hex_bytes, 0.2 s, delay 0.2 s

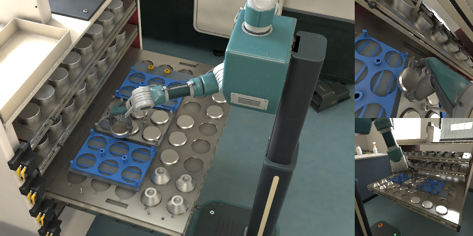R -211 1308 1174, -1 100 0, -86 0 51, 68, tips 15 6 125, 24 89 125, 6 88 125, -10 42 56, -22 41 51. Base. Camera 1394, 1 73 68, 100 -1 0

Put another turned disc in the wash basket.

7A095F85D8098048CF727800800800800800800800800800800800800800800800800800800
